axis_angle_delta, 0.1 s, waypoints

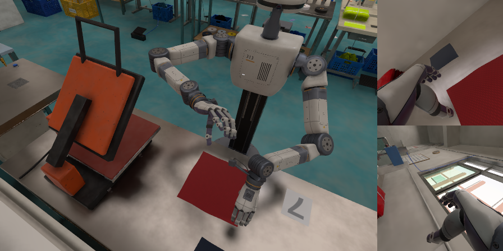R 660 30 1209, 73 51 -45, -2 68 74, 85, tips 15 -3 124, 21 96 126, 4 97 125, -12 97 122, -28 97 106. L 671 168 844, 0 0 -100, -100 -4 0, 84, tips 15 3 124, 21 -96 126, 4 -97 125, -12 -97 122, -28 -97 106. Base. Camera 1075 143 1712, -60 -33 -73, -49 87 2

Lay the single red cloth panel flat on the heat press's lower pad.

right position: 2.7 -0.8 -2.0; rotation: 0.25 0.62 -0.74 8.7; gripper: 6.5; thumb: 0.0 1.2 0.0; index: 0.0 -1.1 0.0; middle: 0.0 -1.2 0.0; ring: 0.0 -1.2 0.0; little: 0.1 -0.9 0.3
left position: 0.0 0.0 -0.2; rotation: -0.01 0.03 1.00 0.5; gripper: 6.4; thumb: 0.0 -1.2 0.0; index: 0.0 1.1 0.0; middle: 0.0 1.2 0.0; ring: 0.0 1.2 0.0; little: 0.1 0.8 0.3
base: 0.0 0.0 0.0
